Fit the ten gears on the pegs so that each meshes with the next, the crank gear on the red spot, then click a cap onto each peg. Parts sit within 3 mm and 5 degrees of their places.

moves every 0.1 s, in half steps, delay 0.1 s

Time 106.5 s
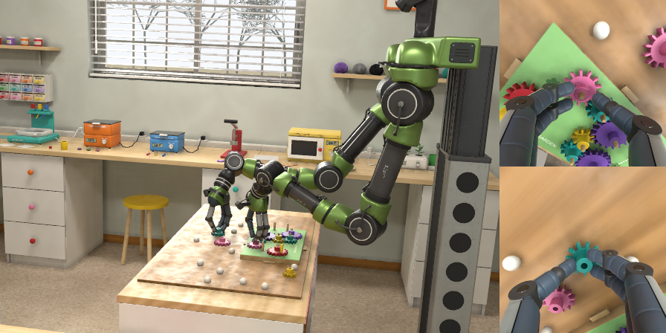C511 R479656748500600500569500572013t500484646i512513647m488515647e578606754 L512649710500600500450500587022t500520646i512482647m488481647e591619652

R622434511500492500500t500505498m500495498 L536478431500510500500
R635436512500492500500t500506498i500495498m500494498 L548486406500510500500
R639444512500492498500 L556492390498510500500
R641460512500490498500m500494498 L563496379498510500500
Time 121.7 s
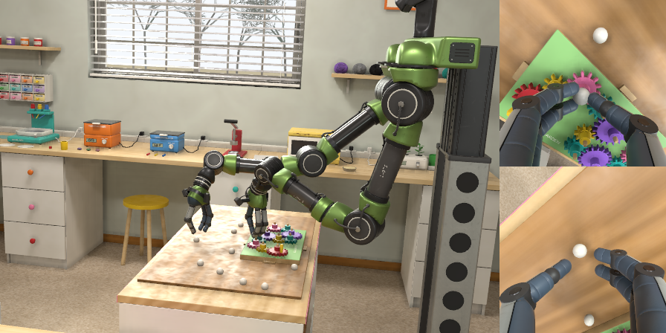C511 R461652730501600500565499576028t500477645i512522646m488522647e559591747 L511646709500600500451500587010t500514644i512487646m488488646e590619652

L505500507
L504498502
hold
hold
hold
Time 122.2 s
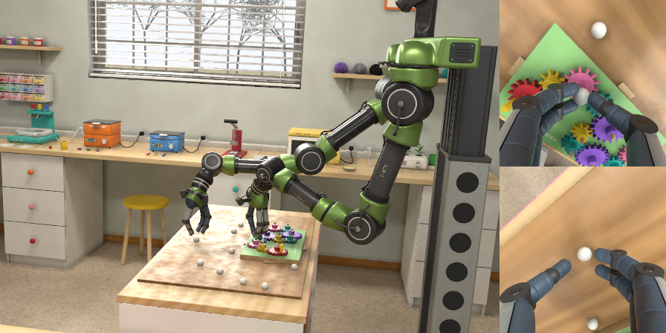C511 R460653729500600500565500576028t500477645i512522646m488522647e557589746 L512646711500600500450500587010t500514644i512487646m488488646e590619653

R502502500 L502504498
R502508500 L504508498
R502516500 L504514498
R504524500 L504514498
R504526500 L502516500
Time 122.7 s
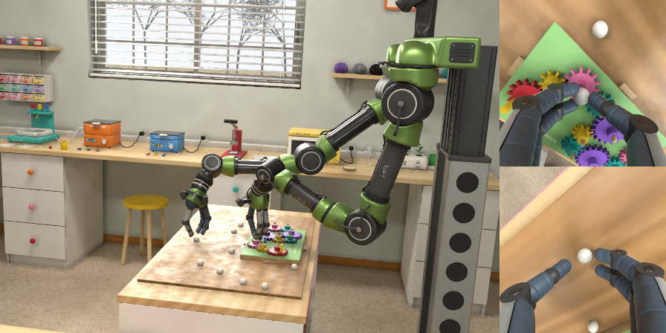C511 R460655729500600500565500576028t500477645i512522646m488522647e557589746 L512648710500600500450500587010t500514644i512487646m488488646e591619652

R502526500 L502514500
R502520500500498502500 L502514500
R502514500 L502512500
L502512500
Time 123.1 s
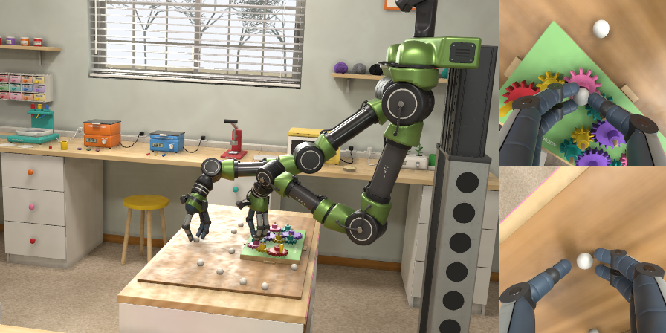C511 R460659729500600500564500577028t500477645i512522646m488522647e557588746 L512649710500600500450500587010t500514644i512487646m488488646e591619652

R502504500
L502502500
L502496500
L502494500
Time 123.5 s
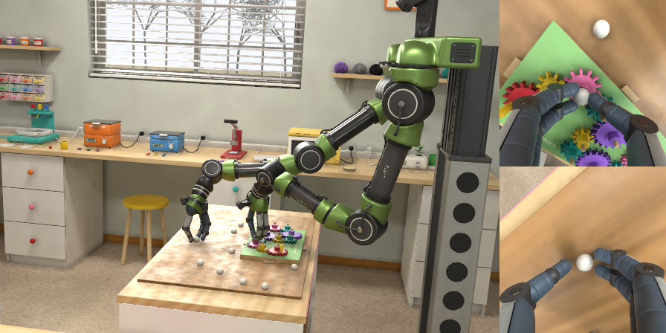C511 R460660729499600500564501577028t500477645i512522646m488522647e556588746 L512649710500600500450500587010t500514644i512487646m488488646e591619652

hold
hold
hold
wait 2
Rt500504500i500495500m500494499 L502498500t500493498i500507497m500506498
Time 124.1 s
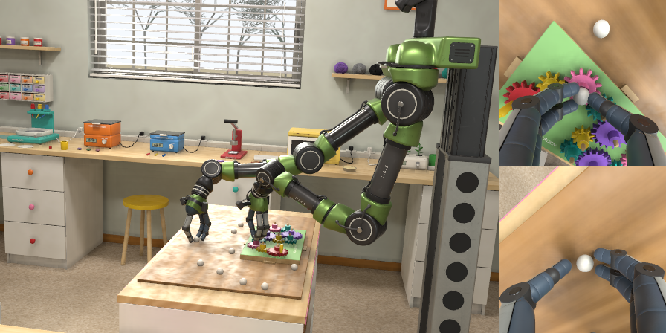C511 R460660729500600500564500577028t500477645i512522646m488522647e557588746 L512649710500600500450500587010t500514644i512487646m488488646e591619652

R504500500 L502500500t500501500i500501500m500501500
Rm500494499 Lt500501500i500498500m500499500
Rt500504500i500495500m500495500 L502498500t500502500i500497500m500497500
R502500500i500495500m500496500 L502492500t500503500i500496500m500496500
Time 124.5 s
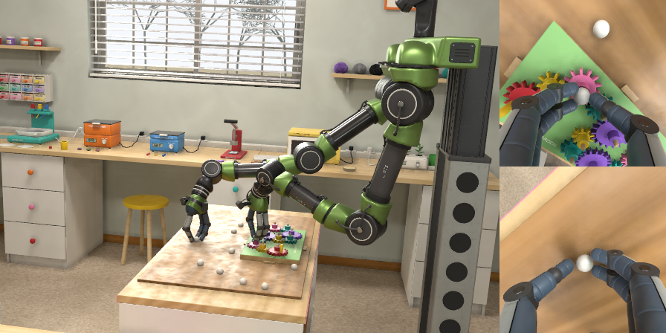C511 R460660729499600500564500577019t500481645i512518646m488517646e557588746 L512649710500600500450500587013t500516645i512486647m488487646e591619652

R502498498t500504500i500495500m500496500 L502484498t500506500i500493500m500493500
R510492495500502500500t500499500i500498500m500500501 L503474488500502500500i500493500m500493500
R525482488t500505498i500496498m500496498 L504466476500504500500i500496500
R548470478500504500500t500512495i500491496m500491496 L504468450500506500500t500501501
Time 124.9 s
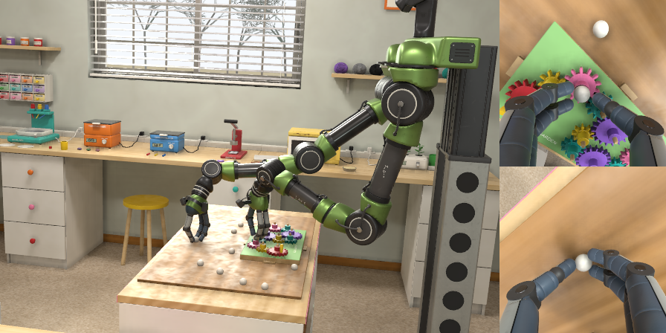C511 R460660729499600500564501577014t500483645i512514647m488514647e557588746 L512648710500600500450500587024t500522645i512480647m488481646e591619652

R571456466t500514494i500490496m500489495 L507474424m500499501
R594444454i500490496 L509484396500504500500
R613434446500502498500t500513495i500489496m500489496 L511492378500504500500
R624428441502502498500t500513495 L512496369
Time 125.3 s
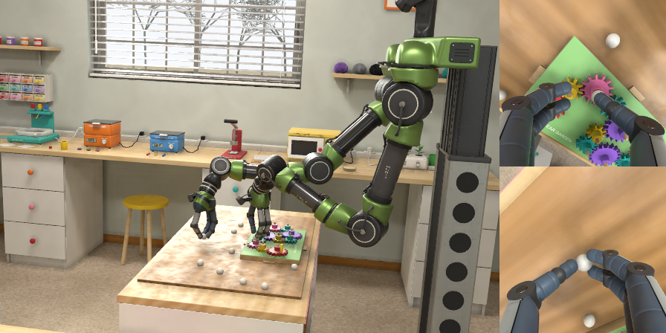C511 R468655725499600500565501576010t500486644i512513646m488513646e567598745 L513643701500600500452500588027t500523646i512478647m488478647e593620649

R630428439 L512498363
R630436437500502498500 L512500363
R630446439 L510500360
R630460439 L510504360
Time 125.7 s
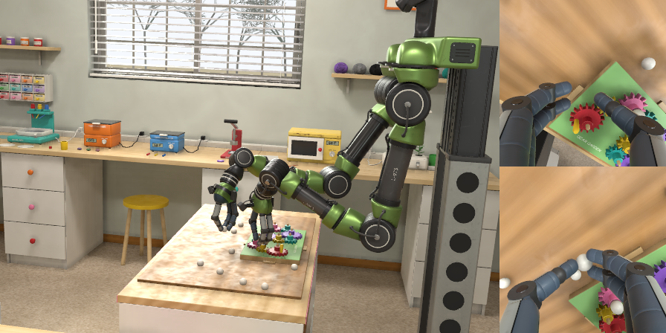C511 R487644716499600500566500575009t500486644i512513646m488512646e582609742 L514643680500600501454499589027t500523646i512478647m488478647e599621643

R630474439500498498500 L512510361498498500500
R630490437 L512520361498496500500
R628504439500496498500i500488495 L512528363498494500500
R620520442500494498500 L511536372
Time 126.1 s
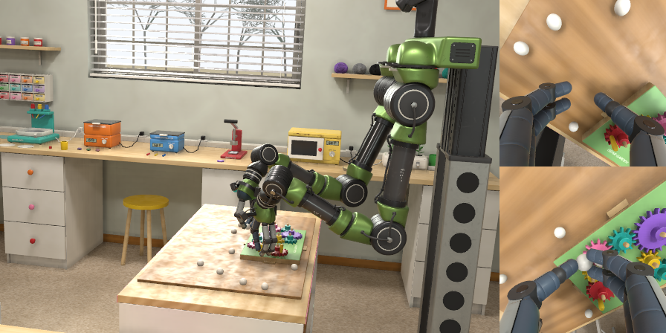C511 R506639706499600500566500575009t500486644i512513646m488512646e596615740 L515644659500600501453499588027t500523646i512478647m488478647e604622641

R609530449 L510540384498496500500
R588534460 L508538406
R567532470 L506530428498500500500
R544524480 L506522454498504500500
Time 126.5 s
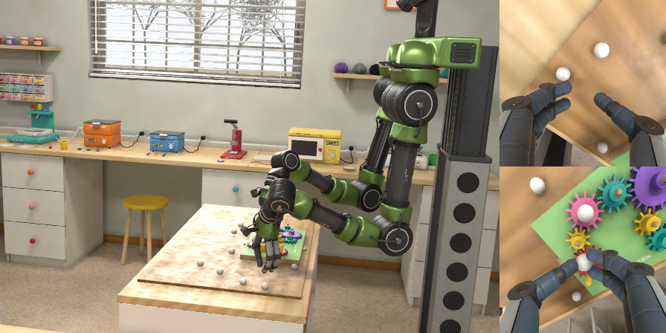C511 R523643698500600501564500577009t500486644i512513646m488512646e609619741 L517650640500600501451499587027t500523646i512478647m488478647e606622640

R529516489 L504514472
L503508486498504500500
hold
hold
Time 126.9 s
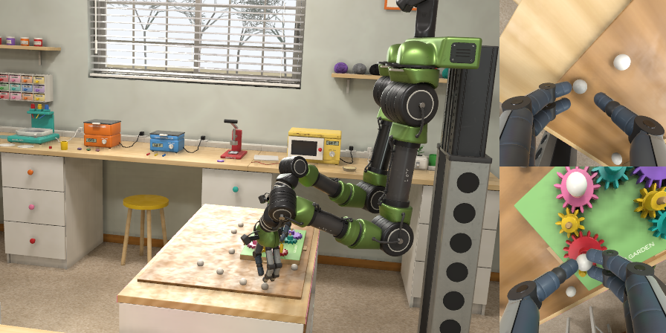C511 R529646695500600500564500577009t500486644i512513646m488512646e614620742 L517653634500600500453500588027t500523646i512478647m488478647e606622639

hold
hold
R504504500 L502502500
R504508500 L502506500
R506514501 L502516500
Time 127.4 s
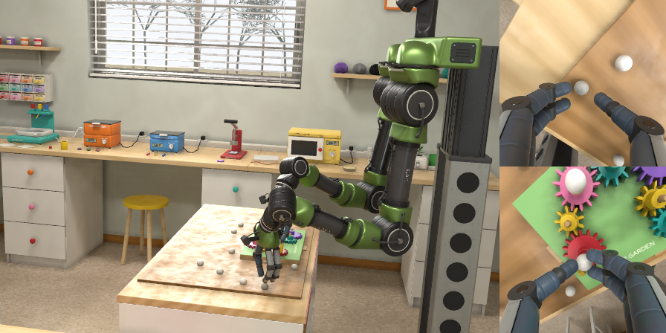C511 R529646695500600500564500577009t500486644i512513646m488512646e614620742 L517654634500600500453500588027t500523646i512478647m488478647e606622639

R504514500 L502522500
R504516500 L502526500
R502516500 L502526500
R502516500 L502522500
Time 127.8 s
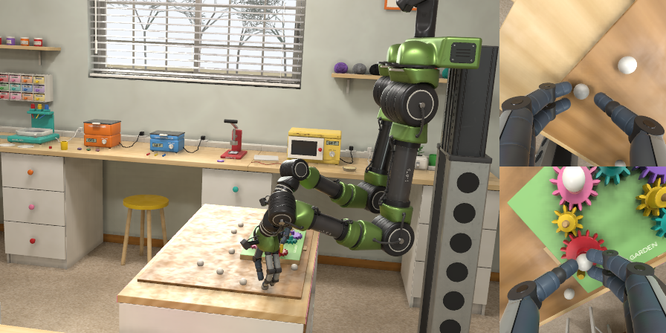C511 R529648695500600500564500577009t500486644i512513646m488512646e615621743 L517656634500600500453500588027t500523646i512478647m488478647e606622640

R502514500 L502516500
hold
Ri500489496
R504500500m500491497
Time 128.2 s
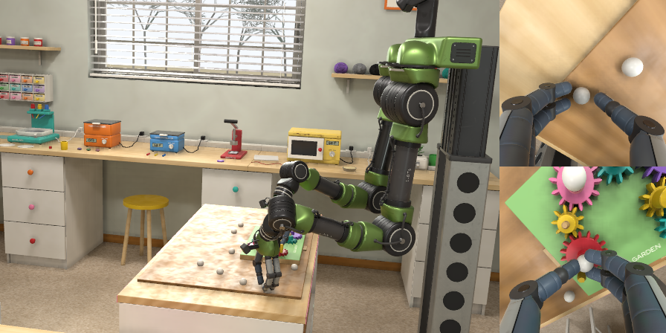C511 R529650695500600500564500577004t500489643i512511645m488510645e615621743 L517660634500600500453500588027t500523646i512478647m488478647e607622640

R504494500i500488495
R504494500
hold
hold
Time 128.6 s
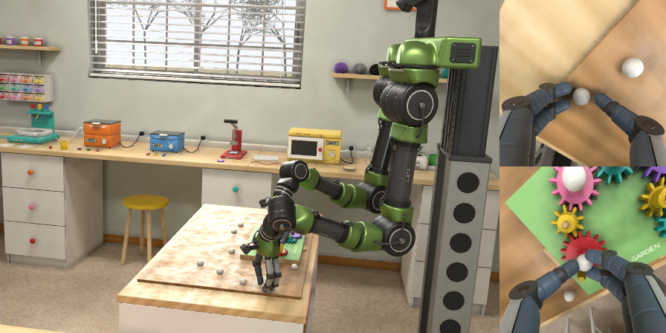C511 R529649695500600500564499577006t500488643i512511645m488510646e615621743 L517660634500600500453500588027t500523646i512478647m488478647e607622640

hold
hold
Rt500510496i500491496m500493497 L502500500t500495500i500504500m500505500
R502500500t500504499i500497499m500497499 Li500505500m500506500
Rt500500499i500501500m500501500 L500502500t500494500i500505500m500506500
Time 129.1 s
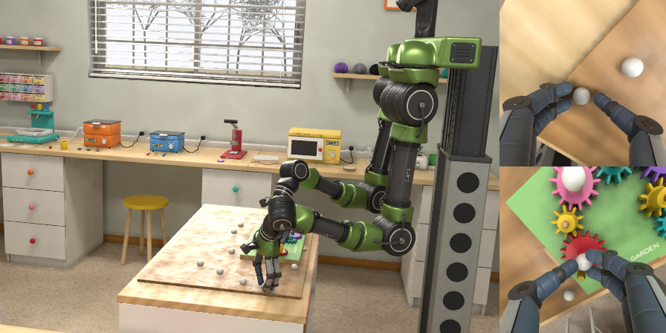C511 R529649695500600500564500577008t500486644i512512646m488511646e615621743 L517660634500600500453500588023t500520646i512480647m488480647e607622640

R502500502t500498500i500502500m500502500 Lt500494500i500505500m500506500
R497494510t500497500i500502500m500503500 Lt500494500i500505500m500506500
R490486521t500497500i500503500m500503500 L502498502t500500499i500505500m500501500
R476474540t500493500i500507500m500509500 L505492510t500496498i500502499m500504498
